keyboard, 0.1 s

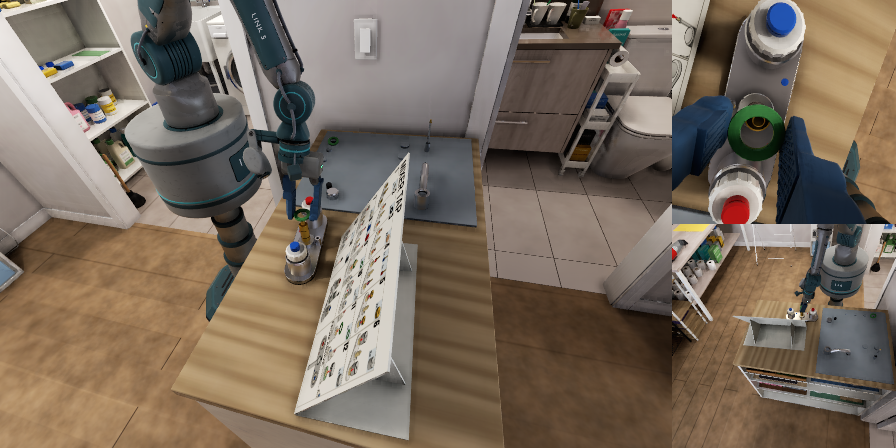R -139 504 559, -15 96 -23, -97 -11 20, 39. Base. Camera 615, -6 70 71, 100 8 0

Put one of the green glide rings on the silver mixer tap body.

> a1 f1 s2 x5
